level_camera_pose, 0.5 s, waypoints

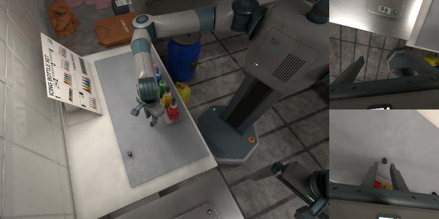R -50 792 391, 1 100 1, -70 0 72, 38. L 343 579 39, 0 100 0, -69 0 73, 128. Base. Camera 876, 2 87 49, 100 -2 0
R488698348501600501430500572038 L586645260500600500431500573128 B500500500

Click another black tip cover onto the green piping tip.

R487712347500600500430500571038
